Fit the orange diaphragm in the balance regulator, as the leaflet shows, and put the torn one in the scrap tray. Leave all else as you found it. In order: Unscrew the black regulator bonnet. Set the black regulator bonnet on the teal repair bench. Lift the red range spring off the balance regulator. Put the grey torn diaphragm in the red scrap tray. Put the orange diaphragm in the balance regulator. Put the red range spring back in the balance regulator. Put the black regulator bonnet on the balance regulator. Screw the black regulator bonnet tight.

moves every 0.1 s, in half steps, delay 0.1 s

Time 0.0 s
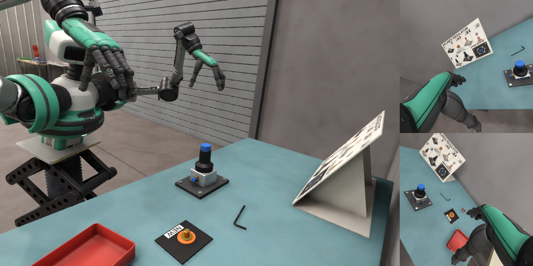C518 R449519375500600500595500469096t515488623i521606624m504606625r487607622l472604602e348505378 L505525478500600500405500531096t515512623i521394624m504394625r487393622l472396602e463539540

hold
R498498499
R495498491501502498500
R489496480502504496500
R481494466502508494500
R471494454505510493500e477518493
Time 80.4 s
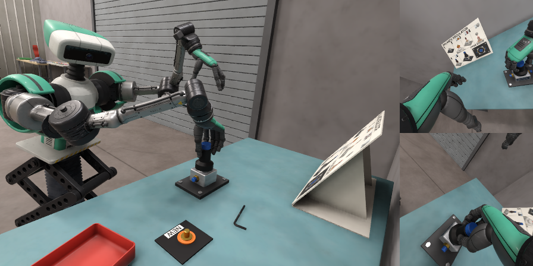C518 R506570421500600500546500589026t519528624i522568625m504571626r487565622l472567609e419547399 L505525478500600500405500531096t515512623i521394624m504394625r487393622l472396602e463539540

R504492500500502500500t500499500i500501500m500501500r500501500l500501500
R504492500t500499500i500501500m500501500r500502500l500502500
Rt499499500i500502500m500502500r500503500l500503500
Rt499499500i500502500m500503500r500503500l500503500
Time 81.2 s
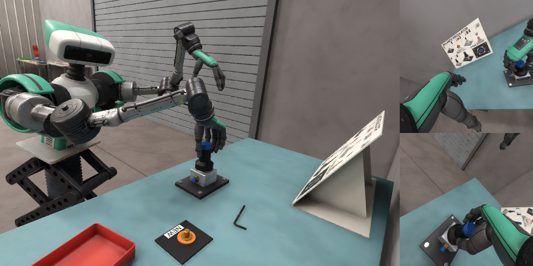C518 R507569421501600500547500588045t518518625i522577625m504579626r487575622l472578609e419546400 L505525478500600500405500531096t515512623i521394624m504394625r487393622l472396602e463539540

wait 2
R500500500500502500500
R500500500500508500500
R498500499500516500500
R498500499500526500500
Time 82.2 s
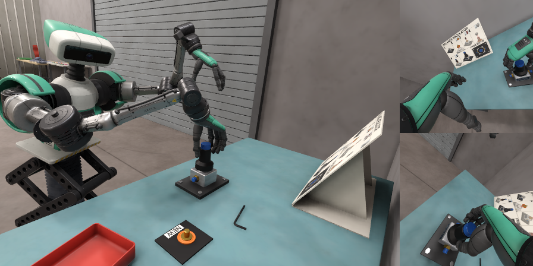C518 R507569421500600500567500574049t516515624i521578625m504579626r487578622l472581609e415550394 L505525478500600500405500531096t515512623i521394624m504394625r487393622l472396602e463539540

R500500500500536500500
R501500503500536500500
R501498503500538500500e485496483
R499498502500536500500
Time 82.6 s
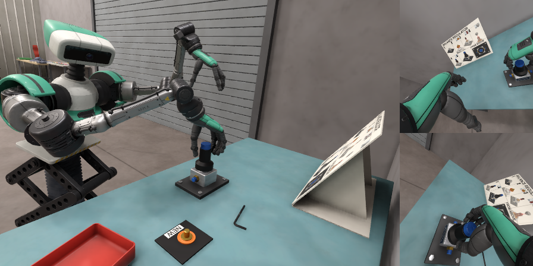C518 R507570421500600500585500553049t516515624i521578625m504579626r487578622l472581609e412552390 L505525478500600500405500531096t515512623i521394624m504394625r487393622l472396602e463539540

R500500500500536500500
R502500501500536500500
R500500500498536499500
R499500502498536499500
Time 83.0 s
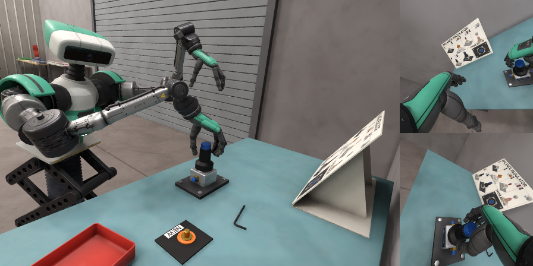C518 R507570422500600500596500528049t516515624i521578625m504579626r487578622l472581609e410551388 L505525478500600500405500531096t515512623i521394624m504394625r487393622l472396602e463539540

R499500502500536500500
R499500502500536500500
R500500500500538500500
R502498501500536500500
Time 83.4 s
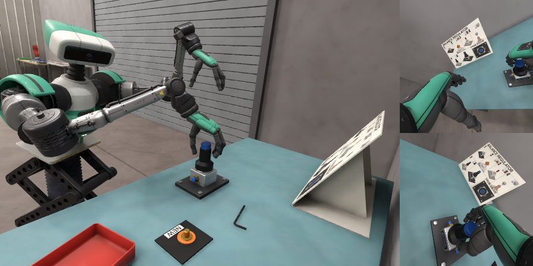C518 R507570422500600500600500500049t516515624i521578625m504579626r487578622l472581609e410550388 L505525478500600500405500531096t515512623i521394624m504394625r487393622l472396602e463539540

R502498501500536500500
R500500500500536500500
R499502502500536500500e512488513
R500500500499536502500
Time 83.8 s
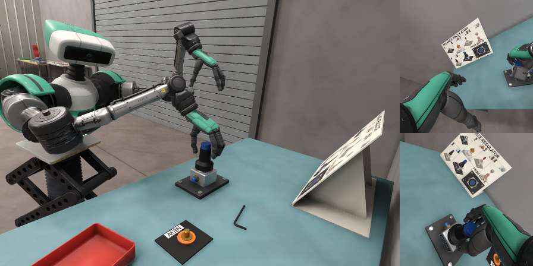C518 R507570422500600500596500473049t516515624i521578625m504579626r487578622l472581609e412549390 L505525478500600500405500531096t515512623i521394624m504394625r487393622l472396602e463539540

R500498500497536501500
R500500500498536499500
R500502500500536500500
R500500500500536500500
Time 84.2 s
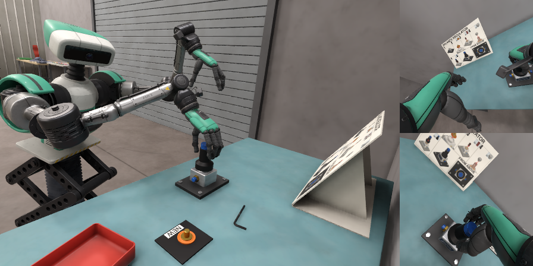C518 R507570422500600500587500450049t516515624i521578625m504579626r487578622l472581609e415547394 L505525478500600500405500531096t515512623i521394624m504394625r487393622l472396602e463539540

R499498502500536500500
R500498500500536500500
R500500500499536502500
R500500500499536502500
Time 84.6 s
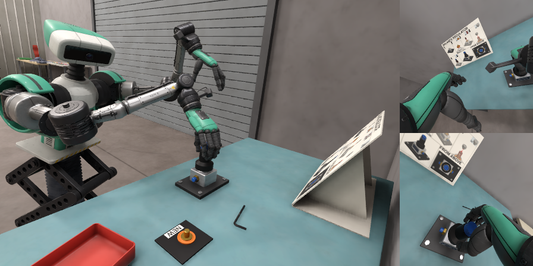C518 R508570422500600501568500426049t516515624i521578625m504579626r487578622l472581609e419546399 L505525478500600500405500531096t515512623i521394624m504394625r487393622l472396602e463539540

R500500500500536500500
R500500500498536499500e517486533
R500500500498536499500
R500498500500530500500
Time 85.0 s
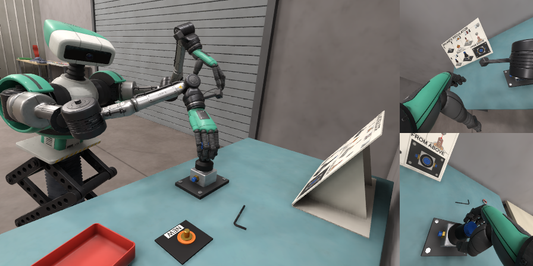C518 R508571421500600500545500411049t516515624i521578625m504579626r487578622l472581609e422544406 L505525478500600500405500531096t515512623i521394624m504394625r487393622l472396602e463539540

R500500500500520500500
R500500500500510500500
hold
hold
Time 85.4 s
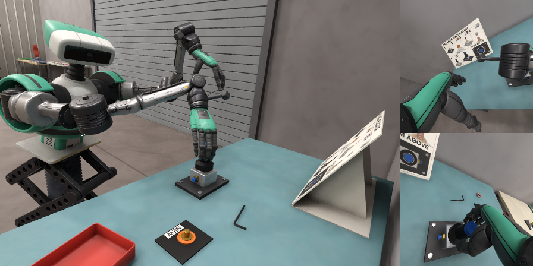C518 R508571421500600500530500404049t516515624i521578625m504579626r487578622l472581609e424543411 L505525478500600500405500531096t515512623i521394624m504394625r487393622l472396602e463539540

Rt499504500i500497500m500496500r500497500l500498500
Rt499510500i500492500m500491500r500491500l500492500
Rt500503500i500497500m500497500r500494500l500493500
Rt501512498i500495499m500497499r500494500l500493500
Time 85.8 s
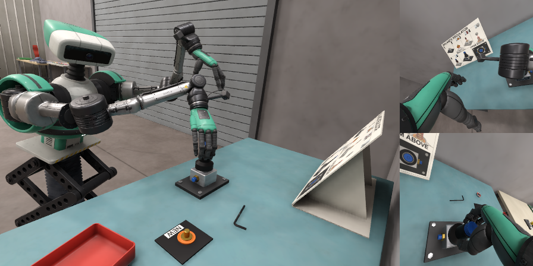C518 R508571422500600500530500404037t515521625i521573625m504573626r487573622l472576609e424543411 L505525478500600500405500531096t515512623i521394624m504394625r487393622l472396602e463539540

Rt500501500i500498500m500497500r500498500l500499500
Rt500503500i500496500m500494500r500496500l500496500
Rt500497500i500501500
Rt501510498i500496499m500498499r500497500l500496500
Rt502525492i499489497m500495497
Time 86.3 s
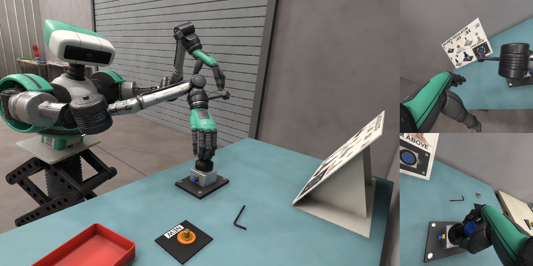C518 R508571421500600500530500404033t515522624i521571625m504570626r487568622l472570609e424543411 L505525478500600500405500531096t515512623i521394624m504394625r487393622l472396602e463539540

Rt504538486i499481495m500491496
Rt503533487i499483495
R498498499500492500500t501524492i500486496m501491497r500499500l500499500
R499498497500484500500t501527490i499483496m501490497
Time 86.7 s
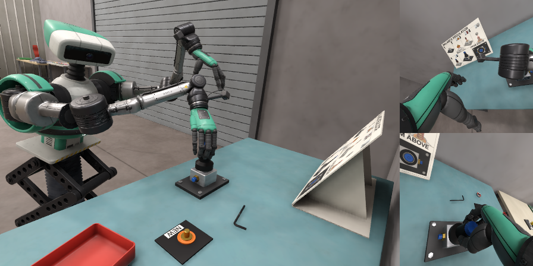C518 R508571422500600500530500405028t516527624i521571625m503571625r487566622l472568609e424543411 L505525478500600500405500531096t515512623i521394624m504394625r487393622l472396602e463539540

R499498497500474500500t501523492i499485496m501491497
R498498499500468500500t501527490i499484496m501490497
R498500499500464500500t501529489i500482495
R498500499500462500500t502532487i500481494m500489496
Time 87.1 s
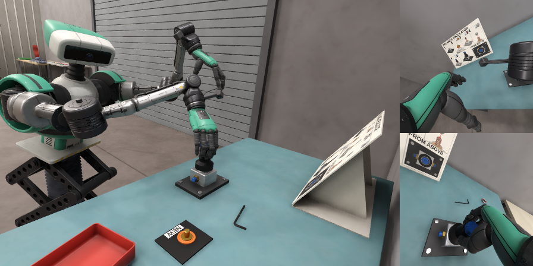C518 R508571422500600500549500413029t516527624i521570625m504571625r487566622l472568609e422544406 L505525478500600500405500531096t515512623i521394624m504394625r487393622l472396602e463539540

R499500497500462500500t502531488
R501500498500462500500t502530489i499482495
R499500497500464500500e479500467
R499498497502464501500t501528489i499484495m501490497
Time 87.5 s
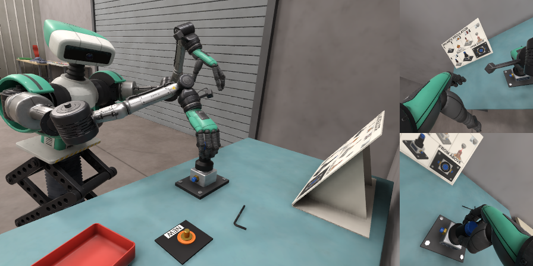C518 R508571422500600499569500428028t516527624i522570625m503570625r487566622l472568609e419546399 L505525478500600500405500531096t515512623i521394624m504394625r487393622l472396602e463539540

R499500497502462501500t501527490i499484496
R499500497500462500500t501526491i499485496m501491497
R499498497500464500500t501525491
R501498498500464500500
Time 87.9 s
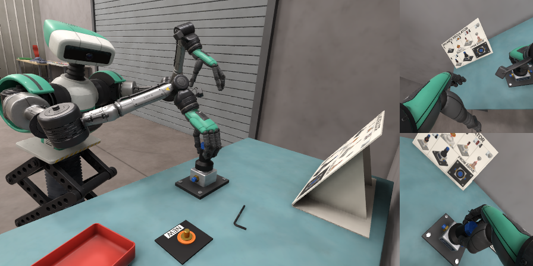C518 R507571422500600500588500452028t516527624i522570625m504570625r487566622l472568609e415547393 L505525478500600500405500531096t515512623i521394624m504394625r487393622l472396602e463539540

R501500498500462500500t500524492i499486496
R499500497501462498500
R499500497501464498500t500526491i499485496
R501500498500464500500
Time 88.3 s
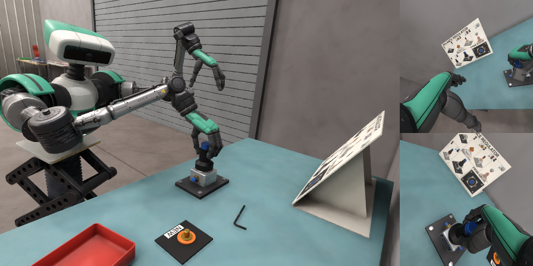C518 R507571422500600500597500474029t516527624i522570625m504570625r487566622l472568609e412549390 L505525478500600500405500531096t515512623i521394624m504394625r487393622l472396602e463539540

R501500498500462500500
R501500498500462500500t501527490
R501500498502462501500
R501500498502462501500
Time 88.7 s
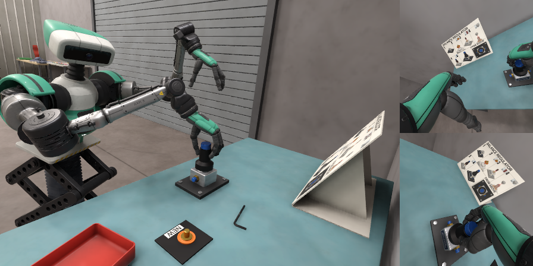C518 R507570422500600500600500505028t515527624i522570625m504570625r487566622l472568609e410550388 L505525478500600500405500531096t515512623i521394624m504394625r487393622l472396602e463539540

R501500498500464500500e497498497
R501500498500464500500
R501500498500462500500
R501500498500462500500
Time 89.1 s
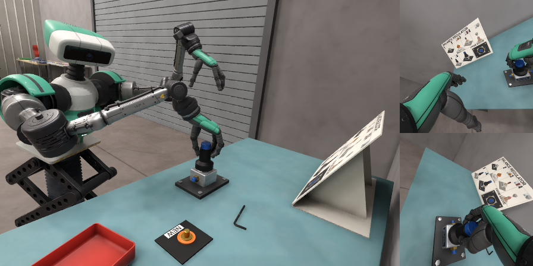C518 R507570422500600500595500532028t515527624i522570625m504570625r487566622l472568609e409551387 L505525478500600500405500531096t515512623i521394624m504394625r487393622l472396602e463539540

R501500498500462500500
R503498499500462500500
R503498499500464500500
R503498499502464501500
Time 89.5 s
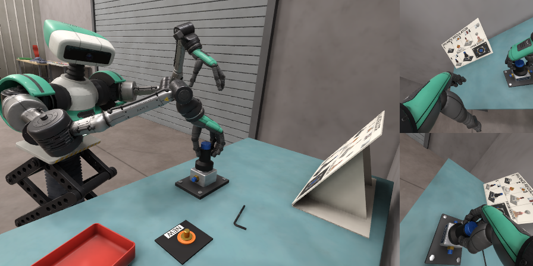C518 R507570421500600499584501554028t516527624i522570625m504570625r487566622l472568609e411551389 L505525478500600500405500531096t515512623i521394624m504394625r487393622l472396602e463539540

R503496499503462499500
R502496501501462498500
R502496501500462500500
R502494501500464500500
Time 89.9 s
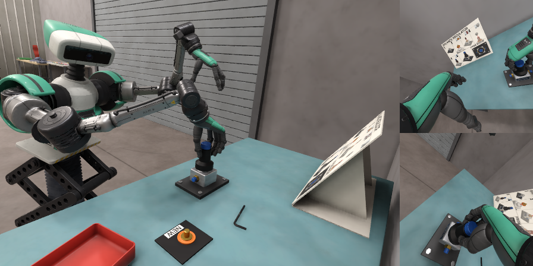C518 R506570421500600500563500577028t516527624i522570625m504570625r487566622l472568609e415550394 L505525478500600500405500531096t515512623i521394624m504394625r487393622l472396602e463539540

R502494501498470499500
R502494501500478500500
hold
hold
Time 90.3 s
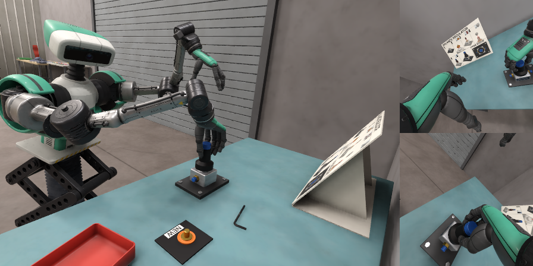C518 R507570421499600500547500588029t516527624i522570625m504570625r487566622l472568609e419546400 L505525478500600500405500531096t515512623i521394624m504394625r487393622l472396602e463539540

hold
R499494502t500514496i499492498m501495499
Rt500499500i500499500m500499500
R501494503501506498500i500501500m500501500r500501500l500501500
R498494504500516500500t500499500i500502500m500502500r500502500l500502500
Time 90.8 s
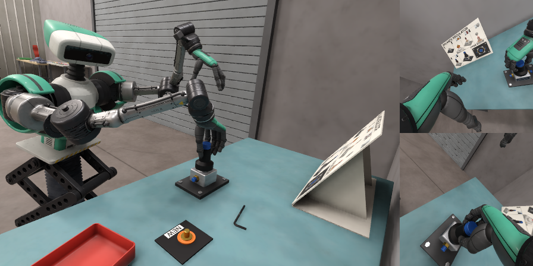C518 R507570421499600500547500588030t516526624i522571625m504571626r487566622l472568609e419546400 L505525478500600500405500531096t515512623i521394624m504394625r487393622l472396602e463539540

R497498501500526500500t500500499i500503500m500503500r500503500l500503500
R499500502500532500500t500499500i500503500m500503500r500504500l500504500e477510467
R501500503500536500500t500491500i500507500m500507500r500511500l500512500
R499500502500536500500t499491501i499505500m500505500r500510500
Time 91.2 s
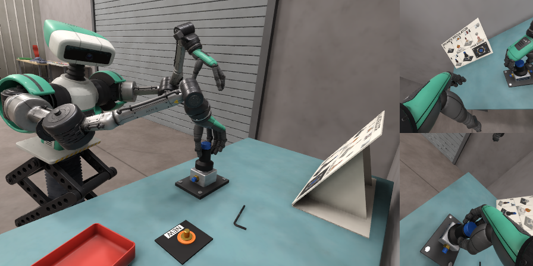C518 R507570421500600500562500578035t516523624i522573625m504574626r487569622l472571609e416548395 L505525478500600500405500531096t515512623i521394624m504394625r487393622l472396602e463539540

R499500502500536500500t499494500
R499500502500536500500
R500498500500536500500
R500500500500536500500
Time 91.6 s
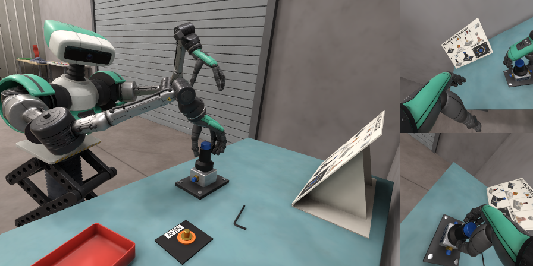C518 R507570422500600500579500561048t515515624i521578625m504578626r487578622l472581609e412550390 L505525478500600500405500531096t515512623i521394624m504394625r487393622l472396602e463539540

R500500500500538500500
R499498502500536500500
R500498500500536500500
R500500500500536500500
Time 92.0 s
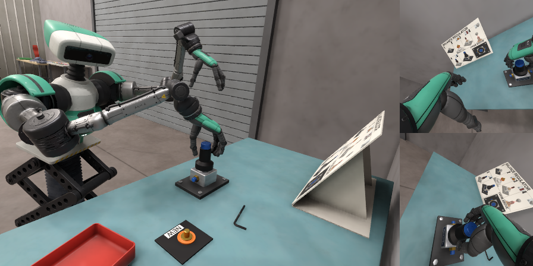C518 R507570422500600500594500534048t515516624i521578625m504578626r487579622l472581609e410550388 L505525478500600500405500531096t515512623i521394624m504394625r487393622l472396602e463539540

R499500502500536500500
R499498502498536499500
R502498501498536499500
R502498501500536500500e504488506
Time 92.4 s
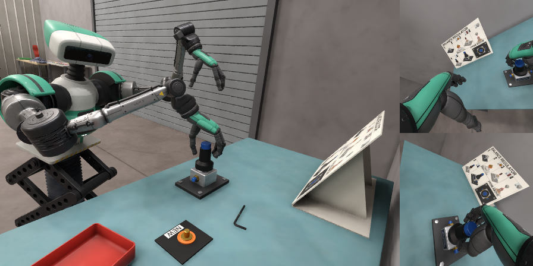C518 R507570422500600500599500511048t515516624i521578625m504578626r487579622l472581609e409550387 L505525478500600500405500531096t515512623i521394624m504394625r487393622l472396602e463539540

R499500502500536500500
R499498502500536500500
R500500500500536500500
R502500501500538500500
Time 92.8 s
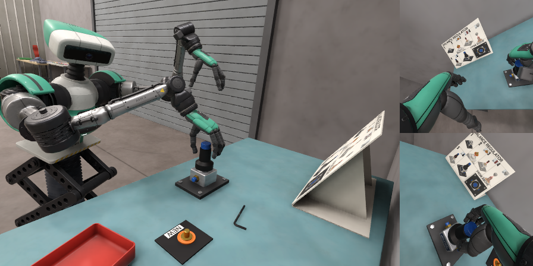C518 R507570422500600500598500480048t515516624i521578625m504578626r487579622l472581609e411548389 L505525478500600500405500531096t515512623i521394624m504394625r487393622l472396602e463539540

R502500501500538500500
R500498500497536501500
R500498500497536501500
R500500500500536500500
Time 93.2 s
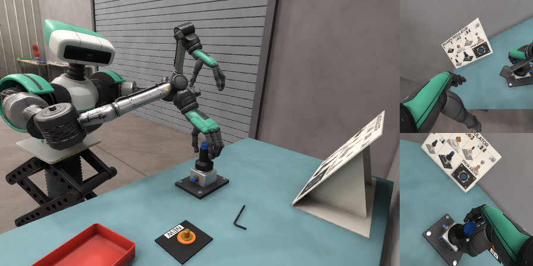C518 R507570422500600500588500453048t515516624i521578625m504578626r487579622l472581609e414547393 L505525478500600500405500531096t515512623i521394624m504394625r487393622l472396602e463539540

R500500500500536500500e515488521
R500500500500536500500
R500500500500536500500
R500500500500536500500
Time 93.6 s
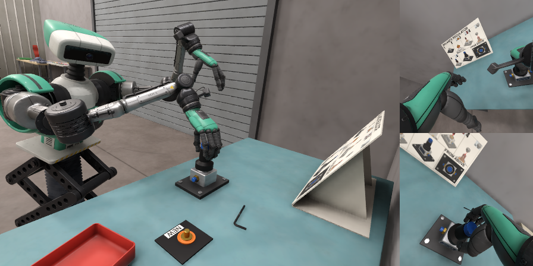C518 R508570422500600500574500433048t515516624i521578625m504578626r487579622l472581609e417545397 L505525478500600500405500531096t515512623i521394624m504394625r487393622l472396602e463539540

R499498502499536502500
R499498502499536502500
R500500500498536499500
R500500500498534499500
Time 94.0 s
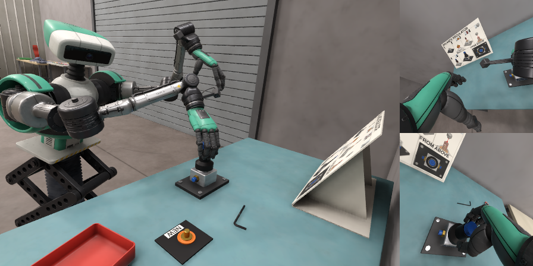C518 R508570422500600501554501416048t515516624i521578625m504578626r487579622l472581609e421543405 L505525478500600500405500531096t515512623i521394624m504394625r487393622l472396602e463539540

R500500500500528500500
R500498500500520500500
R500498500500512500500
hold
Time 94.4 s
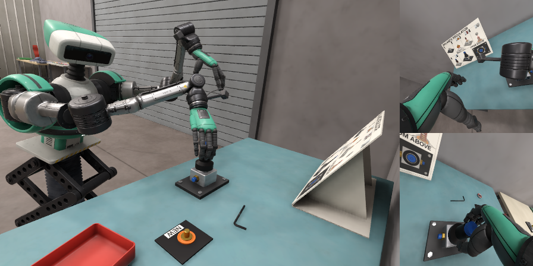C518 R508570422500600500531500405048t515516624i521578625m504578626r487579622l472581609e424542411 L505525478500600500405500531096t515512623i521394624m504394625r487393622l472396602e463539540

hold
Rt500503500i500497500m500497499r500497500l501498500
Rt500508500i500492500m500491499r500491500l501492500
Rt500505500i500494500m500494500r500494500l500493500
Rt500510499i500496500m500498500r500495500l500494500
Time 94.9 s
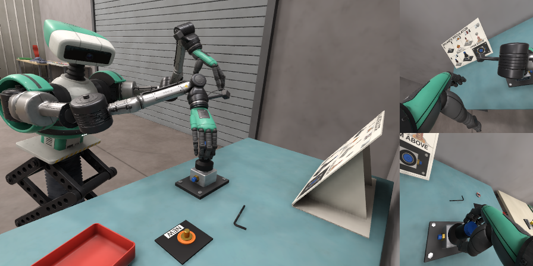C518 R508570422500600500529500404045t515517624i521577625m504577625r487577622l472580609e424542412 L505525478500600500405500531096t515512623i521394624m504394625r487393622l472396602e463539540

Rt502522495i500490498m500496499r500497500l500496500
Rt503534488i499483495m500492497
Rt503533487i499482495m500490497
Rt504534486i499479493m501487496r500498500l500498500
